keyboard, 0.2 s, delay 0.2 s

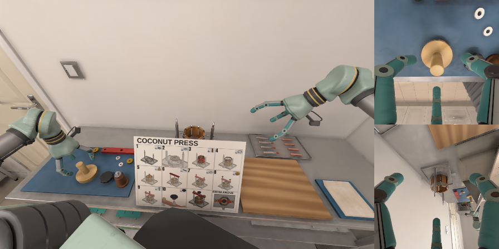R 323 353 430, -50 83 24, -75 -28 -60, 130, tips 0 -73 147, 63 36 147, -63 36 147. L -486 525 357, 0 100 0, 90 0 44, 87, tips 0 57 147, 43 -24 147, -42 -24 147. Base. Head 26 40. Camera 638, 0 65 76, 100 0 0

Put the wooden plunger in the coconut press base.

R> x1 L> d1 f6 w1 x31 thumb 0 -6 0 index -3 2 0 middle 3 2 0
